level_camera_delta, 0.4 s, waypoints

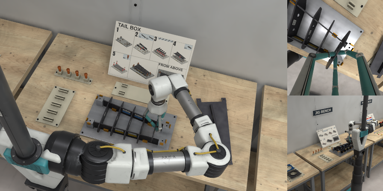R 138 1338 790, 4 100 -2, 96 -4 -26, 9, tips 0 -4 199, 12 8 199, -12 8 199. Base. Camera 1446, 5 81 58, 100 -6 0

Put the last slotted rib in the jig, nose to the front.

R500520500500500500491t500510496i498492498m501492498 B500499500
